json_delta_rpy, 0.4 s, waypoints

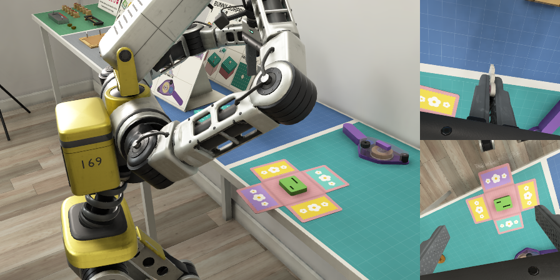R 313 -135 323, 0 0 -100, 0 100 0, 110. L 485 148 124, 0 0 -100, 99 15 0, 4. Base. Camera -92 -1053 713, 26 84 -47, 95 -32 -5

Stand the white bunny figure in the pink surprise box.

{"right": {"position": {"x": 0.0, "y": 0.0, "z": -0.1}}, "left": {"position": {"x": -41.4, "y": -155.0, "z": -13.3}, "rotation": {"roll": -0.2, "pitch": 0.2, "yaw": -3.3}, "grip": 0.04}, "base": {"forward": -0.1, "left": 0.0, "turn_left": 0.0}}
